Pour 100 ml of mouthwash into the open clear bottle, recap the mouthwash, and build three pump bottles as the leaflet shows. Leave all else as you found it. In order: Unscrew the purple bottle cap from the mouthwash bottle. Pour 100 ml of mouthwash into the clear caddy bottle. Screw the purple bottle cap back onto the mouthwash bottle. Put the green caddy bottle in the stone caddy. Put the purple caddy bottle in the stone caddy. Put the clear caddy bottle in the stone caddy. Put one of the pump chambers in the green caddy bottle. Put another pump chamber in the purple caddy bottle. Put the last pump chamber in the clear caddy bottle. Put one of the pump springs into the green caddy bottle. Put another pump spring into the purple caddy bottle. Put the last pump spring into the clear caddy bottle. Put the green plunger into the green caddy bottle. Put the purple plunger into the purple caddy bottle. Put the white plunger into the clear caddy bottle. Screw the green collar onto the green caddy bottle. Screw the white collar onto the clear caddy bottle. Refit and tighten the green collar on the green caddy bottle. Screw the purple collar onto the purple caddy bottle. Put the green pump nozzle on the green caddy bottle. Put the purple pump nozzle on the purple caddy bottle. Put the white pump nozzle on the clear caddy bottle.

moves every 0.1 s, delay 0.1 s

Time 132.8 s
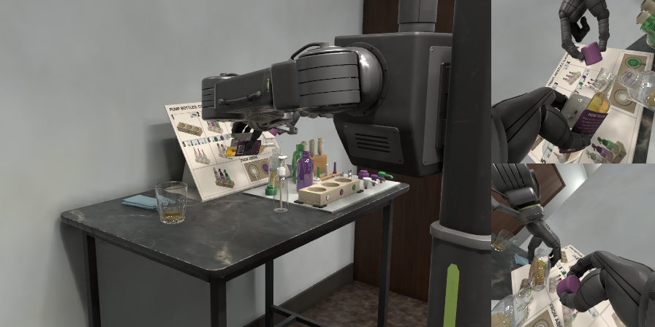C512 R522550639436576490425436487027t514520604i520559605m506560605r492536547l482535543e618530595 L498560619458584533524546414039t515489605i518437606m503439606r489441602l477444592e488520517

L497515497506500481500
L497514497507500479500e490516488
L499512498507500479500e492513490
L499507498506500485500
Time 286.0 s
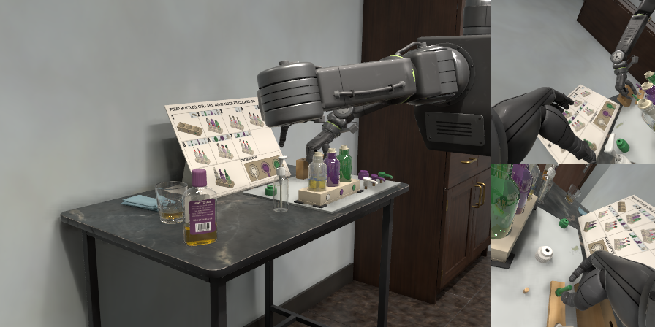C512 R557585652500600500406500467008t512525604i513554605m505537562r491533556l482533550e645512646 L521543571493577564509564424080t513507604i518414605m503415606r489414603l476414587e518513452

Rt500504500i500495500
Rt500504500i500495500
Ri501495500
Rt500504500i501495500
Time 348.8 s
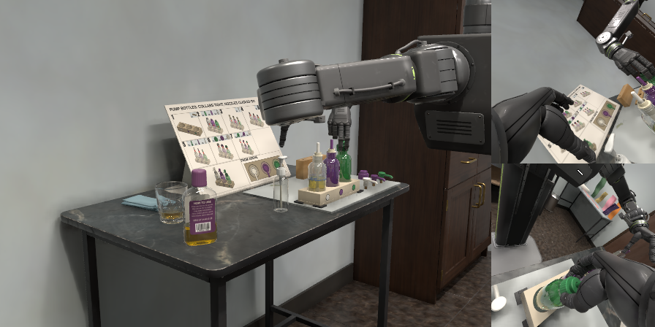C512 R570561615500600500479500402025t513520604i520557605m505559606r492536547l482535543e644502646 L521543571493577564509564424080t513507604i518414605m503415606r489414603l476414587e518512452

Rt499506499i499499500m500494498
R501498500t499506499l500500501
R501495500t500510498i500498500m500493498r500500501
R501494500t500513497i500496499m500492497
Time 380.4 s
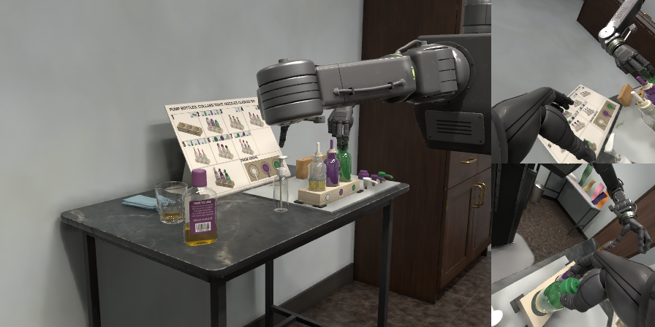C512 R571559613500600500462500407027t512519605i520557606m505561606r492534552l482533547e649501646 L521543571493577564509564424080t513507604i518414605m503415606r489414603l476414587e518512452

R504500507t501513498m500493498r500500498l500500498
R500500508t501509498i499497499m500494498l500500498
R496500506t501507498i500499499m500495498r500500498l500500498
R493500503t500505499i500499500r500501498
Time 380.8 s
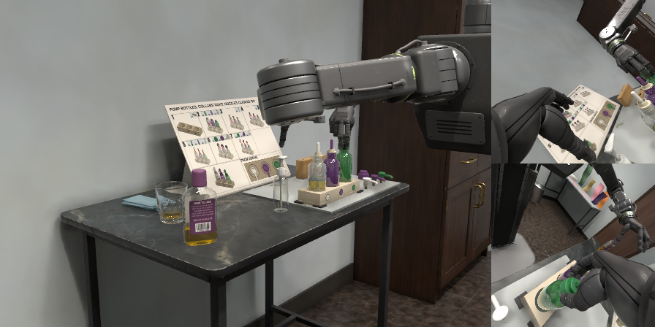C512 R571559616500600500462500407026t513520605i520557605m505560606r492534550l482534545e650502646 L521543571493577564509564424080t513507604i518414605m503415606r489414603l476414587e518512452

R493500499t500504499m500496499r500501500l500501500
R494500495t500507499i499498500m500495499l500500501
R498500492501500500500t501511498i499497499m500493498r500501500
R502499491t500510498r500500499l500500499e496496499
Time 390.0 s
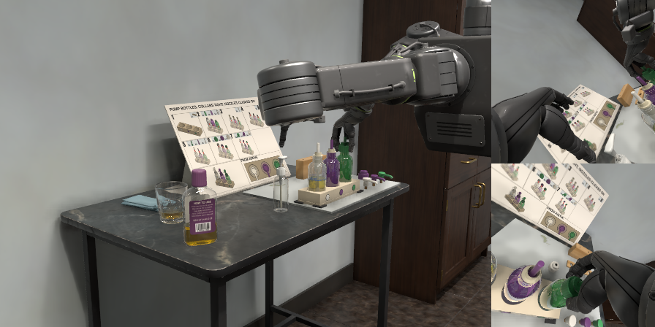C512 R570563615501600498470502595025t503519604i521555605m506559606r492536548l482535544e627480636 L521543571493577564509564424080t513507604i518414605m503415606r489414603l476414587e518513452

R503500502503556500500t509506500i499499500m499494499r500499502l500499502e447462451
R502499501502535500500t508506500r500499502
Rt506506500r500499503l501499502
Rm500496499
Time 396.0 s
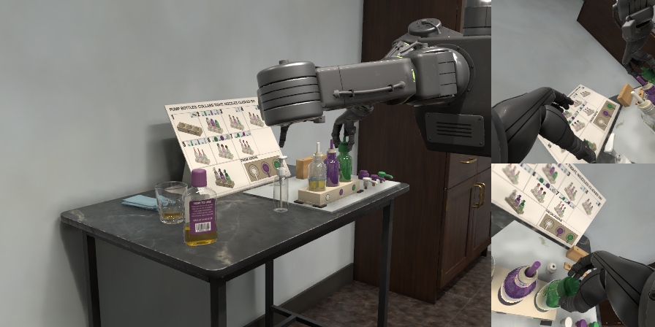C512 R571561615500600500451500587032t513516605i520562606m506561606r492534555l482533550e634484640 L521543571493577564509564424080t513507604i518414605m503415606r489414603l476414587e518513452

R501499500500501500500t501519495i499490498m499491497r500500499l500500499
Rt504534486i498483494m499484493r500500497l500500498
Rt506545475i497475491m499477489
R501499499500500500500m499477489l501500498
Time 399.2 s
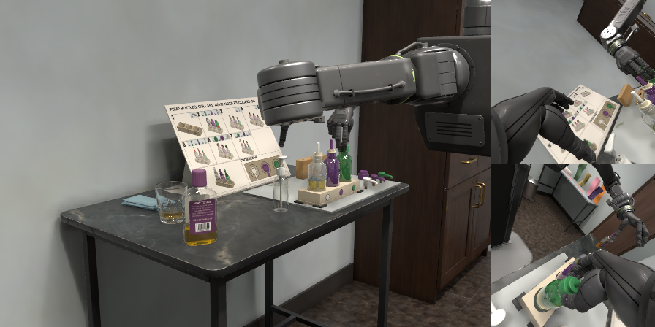C512 R571561615501600500457500410026t511520604i520558605m505559606r491536547l481535543e650502646 L521543571493577564509564424080t513507604i518414605m503415606r489414603l476414587e518512452

R501495499t502512497i499495499m500494498
R501495499t502510498m500495498
R500496497i499496499
R499497494t501512498i499494499m500493498
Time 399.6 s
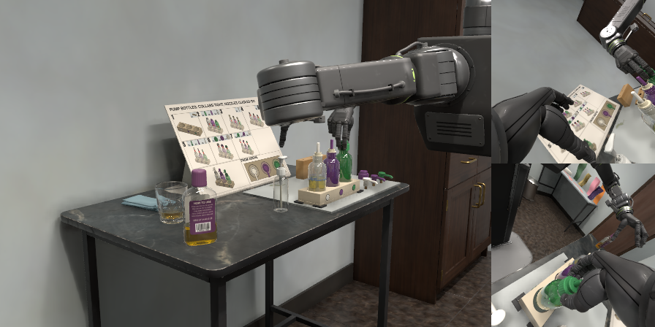C512 R571560615501600500456501410027t512519604i519558605m505559605r491536547l481535543e650502646 L521543571493577564509564424080t513507604i518414605m503415606r489414603l476414587e518512452

R501498494t501514497
R505499496i499493498m500492497
R507500500t501512497i499494498m501494498
R507500504t501510498i499495499m501495498
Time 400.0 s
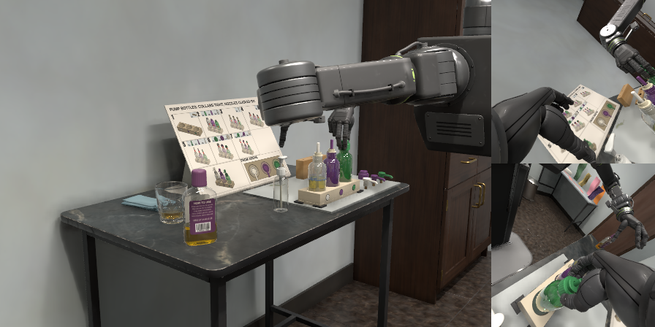C512 R571559614501600501457501410027t512519605i519558605m505559605r491536547l481535543e651502646 L521543571493577564509564424080t513507604i518414605m503415606r489414603l476414587e518512452

R504500507m500494498
R500500509t501513497i499494499m500493498
R496500507i499493498
R493500503
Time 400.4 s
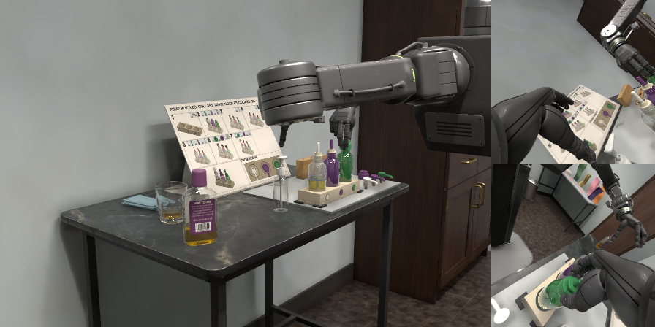C512 R572560616501600500456500410027t512519605i519558605m505559605r491536547l481535543e651502646 L521543571493577564509564424080t513507604i518414605m503415606r489414603l476414587e518512452

R492500498t501512497i499494498
R494500494
R498499492t501515496i499493498m500492497
R502499491t501518495i499492498m500491497
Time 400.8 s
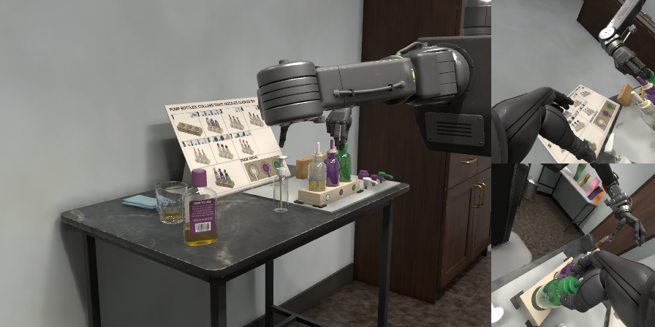C512 R569560615501600500457500410027t512519604i519558605m506559605r491536547l481535543e649503646 L521543571493577564509564424080t513507604i518414605m503415606r489414603l476414587e518512452

R504500495t502520494i499491497m500490496
R505501500t502521494i499490497m500489496
R505501503
Rm499489496
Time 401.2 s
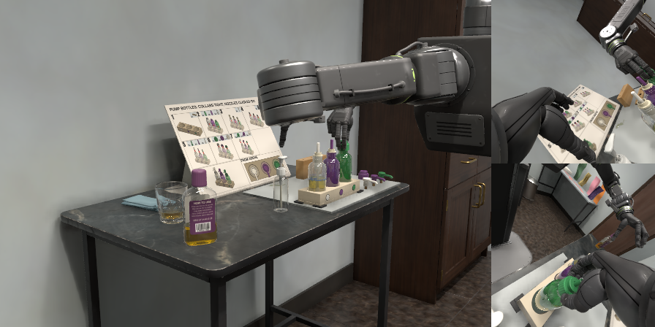C512 R570560614501600501456501410026t512520604i520558605m506559605r491536547l481535543e650503646 L521543571493577564509564424080t513507604i518414605m503415606r489414603l476414587e518512452

Rt502520494
Rt502519495i499491498m499490497
Rt502518495i499492498m500491497
Rt502517495
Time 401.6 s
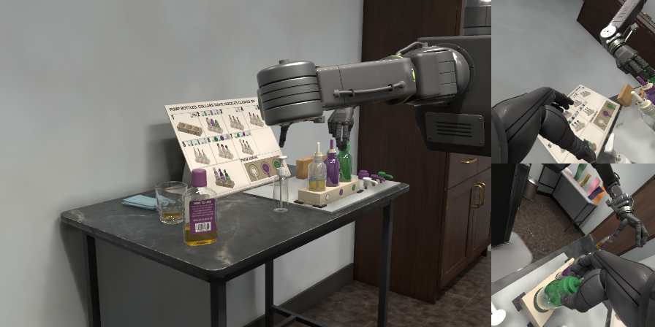C512 R571560615501600500457501410026t512520604i520558605m505559605r491536547l481535543e650503646 L521543571493577564509564424080t513507604i518414605m503415606r489414603l476414587e518512452

R501500500t503522493i498489497m500489496
R501502500t503524492i498488497m500488495
R501503500t503525492m500487495
R500504499e499499500
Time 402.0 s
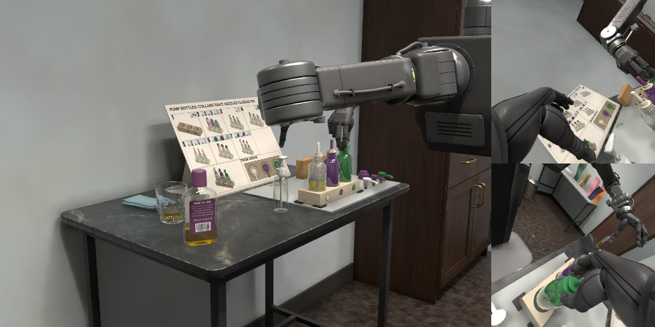C512 R571561615501600500456500410026t512520604i520558605m505559605r491536547l481535543e650503646 L521543571493577564509564424080t513507604i518414605m503415606r489414603l476414587e518512452

R500504499500504500500t502524492e501498500
R500503499500514500500t502520494i499490497m500490497e507496500
R501503500500528500500t502517496i499492498m500492498
R501503500500545500500t502515496i499493498m500493498
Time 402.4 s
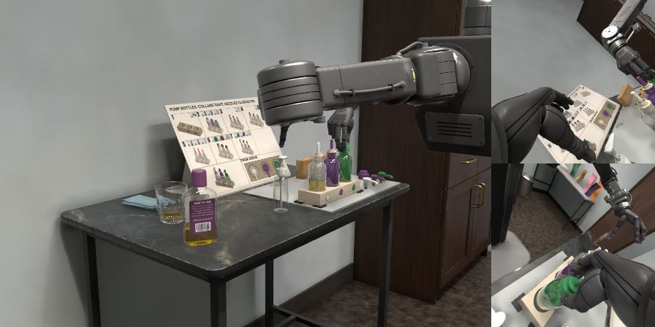C512 R571561615501600500446501416026t511520604i520557605m506559605r491536547l481535543e652502646 L521543571493577564509564424080t513507604i518414605m503415606r489414603l476414587e518512452

R501503501501556501500t504514497i498495499m499494498e525480497
R501503500500561501500t507513497m499493498
R501502499499562501500t508515496i498494498m499491497e514494498
R501501498499563502500t509518495i498492498m499490497
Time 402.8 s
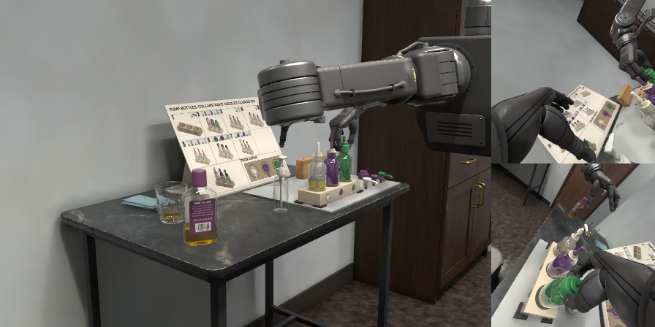C512 R571562615503600501407503464025t511520604i520557605m506559605r491536547l481535543e659496646 L521543571493577564509564424080t513507604i518414605m503415606r489414603l476414587e518513452

R500500499500566502500t507522493i498489497m499488496
R499500500501569503500t507530489i498486496m499485495
R498500500501571503500t507532487i498484495m500484494e459507501
R498500500502571503500t508532487e444489498
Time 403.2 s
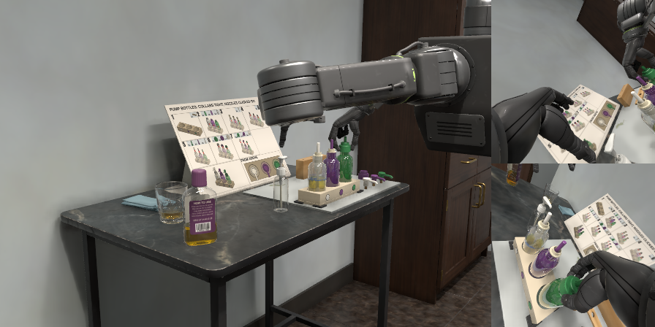C512 R571562615503600499407503536025t511520604i519557605m505559605r491536547l481535543e655499646 L521543571493577564509564424080t513507604i518414605m503415606r489414603l476414587e518512452

R499501499502570502500t507530488i498485495m500485494e426461486
R500501499502570501500t505525492i498487497m500488496e415434469
R501501501503570501500t506520494i498490497m500491497e413425454
R502501502503571500500t509514497i499493499m500493498e420432444
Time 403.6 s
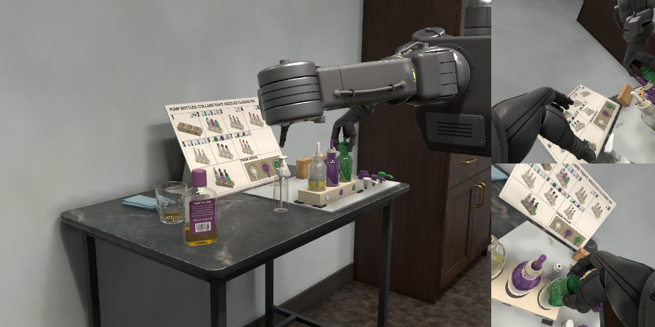C512 R570562614501600497457503590025t507521604i520557605m506560605r491536547l481535543e631484639 L521543571493577564509564424080t513507604i518414605m503415606r489414603l476414587e518513452

R503501503503568499500t511510498i499495499m499494499e432447441
R502500502503550499500t509507499i499497499m499495499
R501500501502529500500t507509499i498495499m500494499e473484473
Rt503516496i498491498m500492498
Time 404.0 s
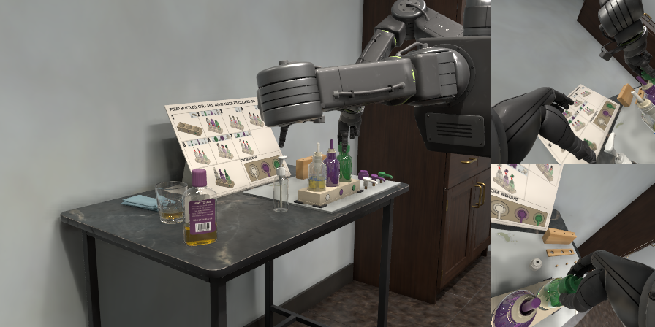C512 R571562615500600500515500599027t515519604i520559605m505559605r491536547l481535543e615470624 L520543571493577564509564424080t513507604i518414605m503415606r489414603l476414587e518513452

Rt503528490i498485496m500486495r500499501l501499501
Rt504537483i498480493m499482492
Rt503536485i498481494m499484493
R501499500t501519495i499490498m500492497r500500499
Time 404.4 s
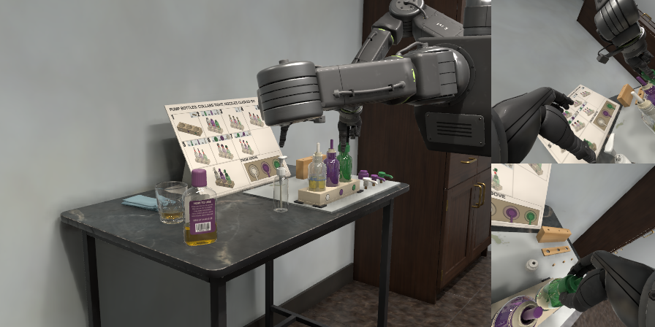C512 R571562615500600500519500598025t515521604i519558605m504558605r491536548l482534544e614470623 L521543571493577564509564424080t513507604i518414605m503415606r489414603l476414587e518512452

R502496500t500499500i499500500m501500500l500501499e499494495
R502495500500497500500t500498500i500501500m501501500e500489491
R501495500500490500500t500498500i500502500m501502500e501486490
R501497500500476500500t500498500i500502500m500502500e510487497
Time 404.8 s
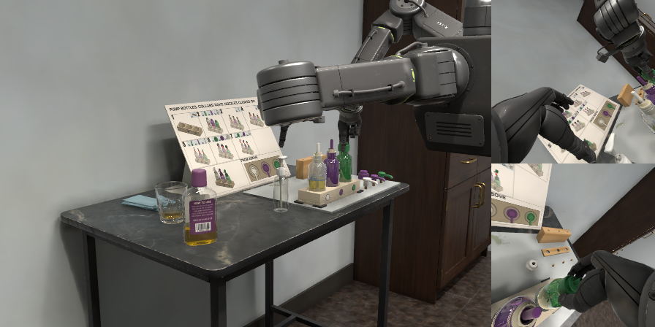C512 R571561615500600500516500599030t515517605i519560605m505559605r491536547l482535543e614467621 L521543571493577564509564424080t513507604i518414605m503415606r489414603l476414587e518513452

R501498500500458500500t500498500i500503500m500503500e523493510
R501499500500443500500t499494500i500506500m500507500r500499502l500499501e538501524
R501500499499434500500t498495500r500499505l501498504e556520542
R502500498499431500500r500500504l500499503e572539553
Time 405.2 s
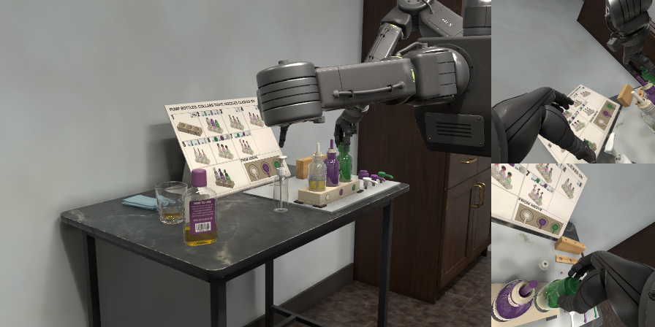C512 R570561615501600500463501593040t514513605i519566605m505566605r491535549l482534544e624466627 L521543571493577564509564424080t513507604i518414605m503415606r489414603l476414587e518512452

R502500499500430501500r500500503l500500504e582555553
R502499500500429501500r500500502l500499503e584561543
R502499501500429502500l501499503e577558530
R502499502500432502500r500500502l501499502e561549518
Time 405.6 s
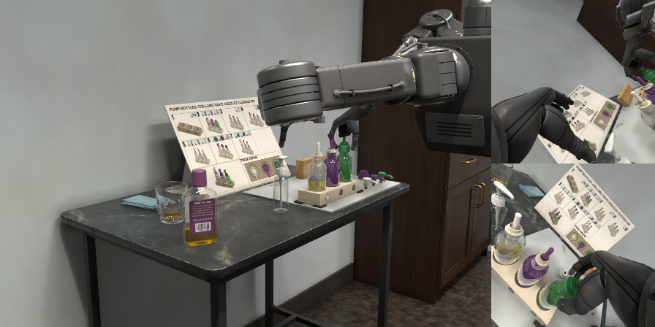C512 R571561614503600499408503539043t513511605i519567605m505567605r491535553l482533548e648483642 L521543571493577564509564424080t513507604i518414605m503415606r489414603l476414587e518513452

R502499502500436502500e541532509
R501499502499440502500r500500502l500500501e521520504
R499498502499442503500e509526504
R498498501498442503500
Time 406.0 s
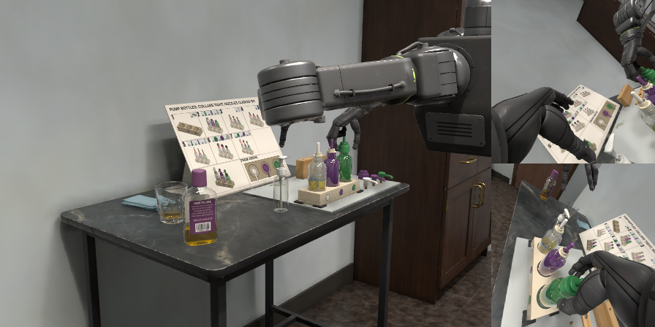C512 R571561615503600502404504471043t513511605i519567605m505567605r491535555l482533550e658492645 L521543571493577564509564424080t513507604i518414605m503415606r489414603l476414587e518513452

R499498500498439502500r500499501
R500498499497435501500
R500497497497445501500
R500497497497464501500
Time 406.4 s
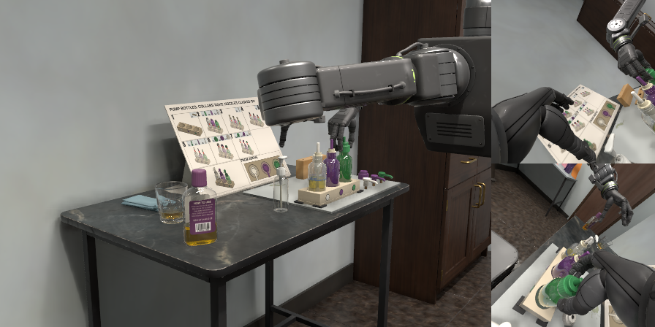C512 R571561615501600502443502418043t513511605i519567605m505567605r491534556l482533550e653501646 L521543571493577564509564424080t513507604i518414605m503415606r489414603l476414587e518513452

hold
hold
hold
R501500500
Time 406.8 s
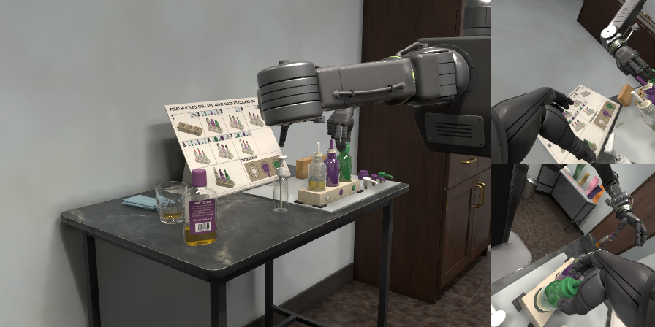C512 R571561615501600500456500410043t513511605i519567605m505567605r491534556l482533550e650502646 L521543571493577564509564424080t513507604i518414605m503415606r489414603l476414587e518513452

hold
hold
hold
R501499500500502501500
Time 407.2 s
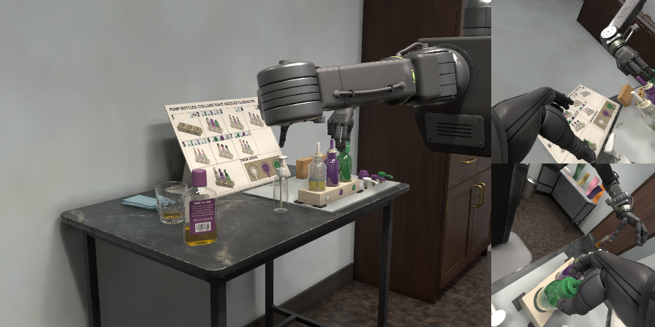C512 R571561615501600500456500410043t513511605i519567605m505567605r491534556l482533550e650502646 L521543571493577564509564424080t513507604i518414605m503415606r489414603l476414587e518513452

R501499500500512501500
R501499500500525500500
R501499500501543500500e522485498
R501499500501556500500
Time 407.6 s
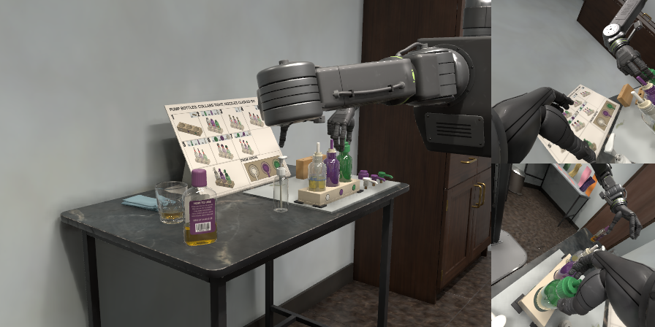C512 R571561615501600501436501423043t513511605i519567605m505567605r491534556l482533550e654501646 L521543571493577564509564424080t513507604i518414605m503415606r489414603l476414587e518513452

R501499499500562501500
R501498498499563502500e516492498
R500498497499564502500
R499497499500567503500
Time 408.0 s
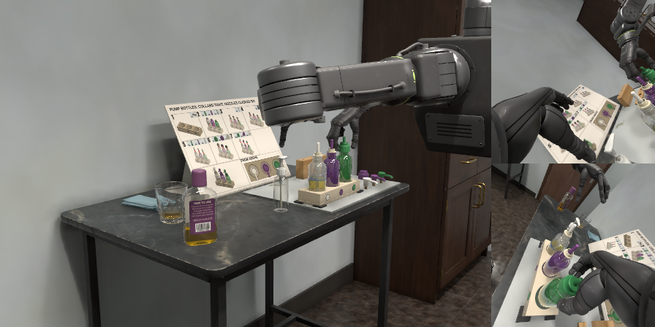C512 R571561615503600500402503481043t513511605i519567605m505567605r491534556l482533550e660496645 L521543571493577564509564424080t513507604i518414605m503415606r489414603l476414587e518513452

R498497500501570503500
R498497501501572503500e457503500
R498497500501573503500e440484495
R499498499502571502500e425458484
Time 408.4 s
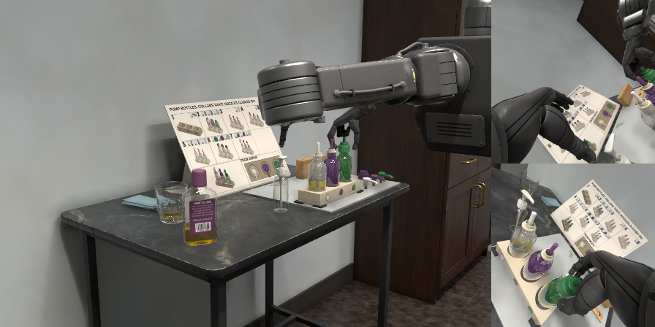C512 R571561615502600498417503555043t513511605i519567605m505567605r491534556l482533550e650497646 L521543571493577564509564424080t513507604i518414605m503415606r489414603l476414587e518513452

R500498501503554501500e436453480
R501497502503533500500
R502498502503515500500
hold
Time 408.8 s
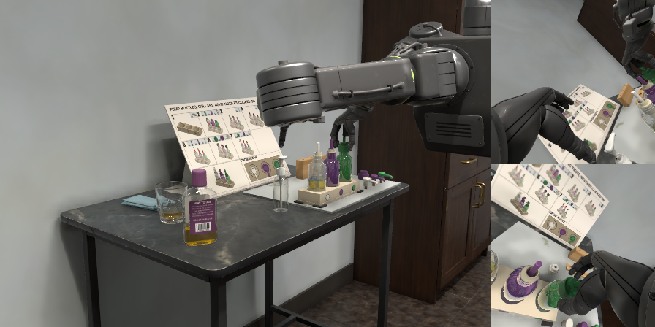C512 R570561615500600499451501587043t513511605i519567605m505567605r491534556l482533550e635486641 L520543571493577564509564424080t513507604i518414605m503415606r489414603l476414587e518513452

hold
hold
hold
Rt499505500i501496500m500496500e498495498
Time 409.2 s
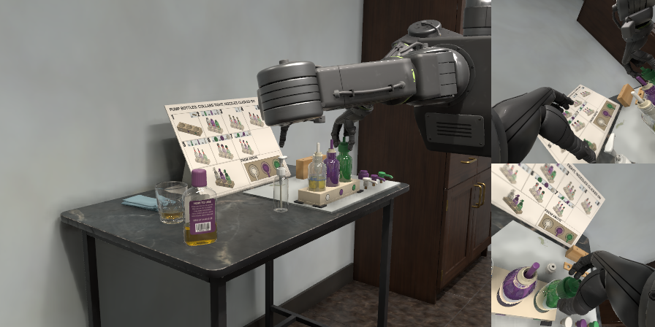C512 R571561615500600500452500588043t513511605i519567605m505567605r491534556l482533550e634485640 L521543571493577564509564424080t513507604i518414605m503415606r489414603l476414587e518513452

Ri501495500m500495500
Rt500505500i500495500m500495500
Rt500505500i500495500m500495500
Rt500504500i500496500m500495500
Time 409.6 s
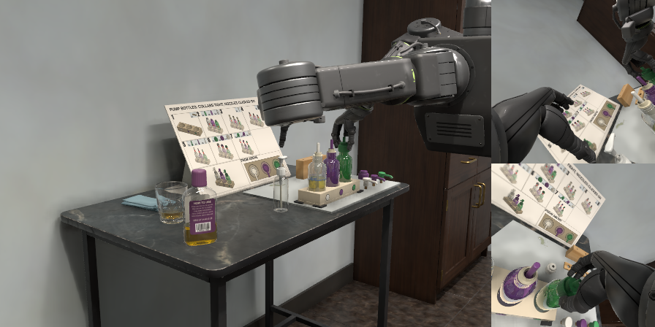C512 R571561615500600500452500588032t513517605i520561605m505561605r491534556l482533550e633484640 L521543571493577564509564424080t513507604i518414605m503415606r489414603l476414587e518513452

Rt500506499i500497499m500497499
R501500500t502526491i498487496m500488495r500500498l500500499
R501502500500498500500t505543478i497479492m499480490l501500498
R501502500500489500500t506544476i497477492m499478490r500500497e508498502
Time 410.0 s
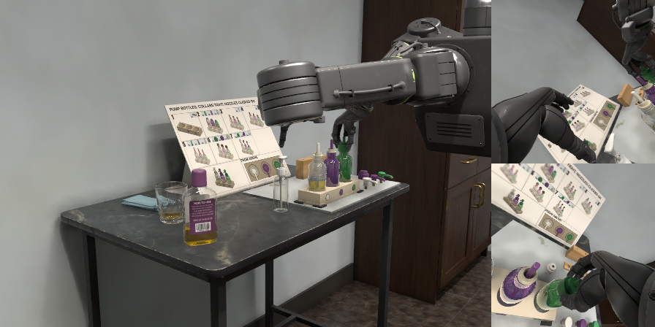C512 R571561615500600500452500587025t513521604i519558605m505559604r491534554l482533549e633484640 L521543571493577564509564424080t513507604i518414605m503415606r489414603l476414587e518513452

R501501499500477500500t505541478l501500498
R501501499499459500500t504537482i498478493m501480492r500500498l501500498
R501501499499445500500t502531487i499483495m502484494r500500498e556518514
R502501500499434500500t499523492i500487497m502489497r500500498l500500498e563528513
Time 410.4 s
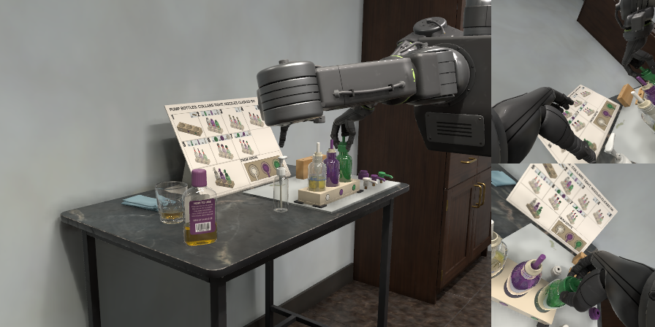C512 R570561615501600500424501565021t515524604i519556605m504558604r491534552l483533547e643485642 L521543571493577564509564424080t513507604i518414605m503415606r489414603l476414587e518512452

R503500500500431500500t497512496i500494498m501493498r500500498l500500498e559529510
R503500500500433501500t495504499i500498500m501498500r500500498
R501500500499437502500t497497500i500502500m501501500r500501498l500500498e524508501
R500500501499440502500r500501499l500501500e512514502
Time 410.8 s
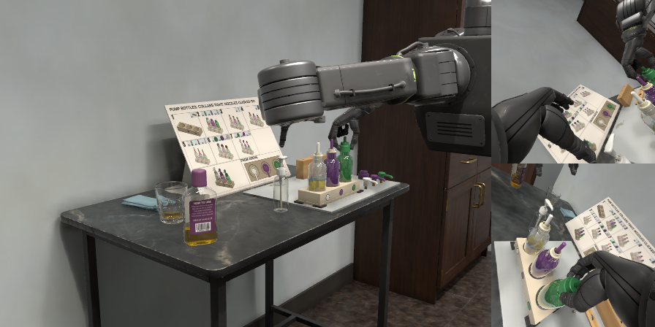C512 R571561615503600501400503496026t514520604i520558605m505560605r492534549l482533545e657491645 L521543571493577564509564424080t513507604i518414605m503415606r489414603l476414587e518512452

R499499502499441502500r500501502l500501502e502525504
R499498501498440502500t499507499i500498500m500496500r500500503l500500503
R500498499498436502500t500520495i499491498m500491497r500500502l500500502
R500498498497437502500t503534487i498483495m499483494r500500499l500501500
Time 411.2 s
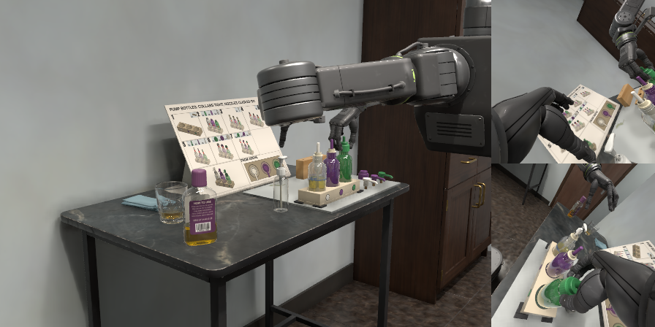C512 R571561616502600502423503436027t513520604i520558605m505560605r492534552l482533547e656498646 L521543571493577564509564424080t513507604i518414605m503415606r489414603l476414587e518513452

R500498497497453502500t504540480i497479492m499479490l500501498
Rt503532485i498484494m499482492r500500498
Rt502525490i499487496m500485494r500500498
R501499499500496500500t501517495i500492498m501489497r500501498l500501498
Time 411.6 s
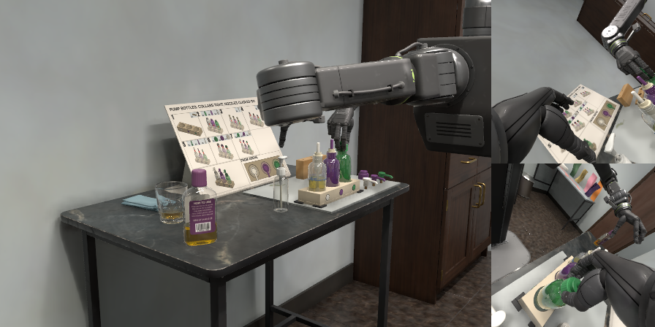C512 R571561615500600500454500411022t513523604i520555605m504559605r492534549l482534545e651503646 L521543571493577564509564424080t513507604i518414605m503415606r489414603l476414587e518513452

R501499499t500509498i499496499m501493498r500501498
Rt499501500i499501500m501497499r500501498
Rt500499500i500502500m500498499r500501500
R501498500t500501500r500499503l501499502
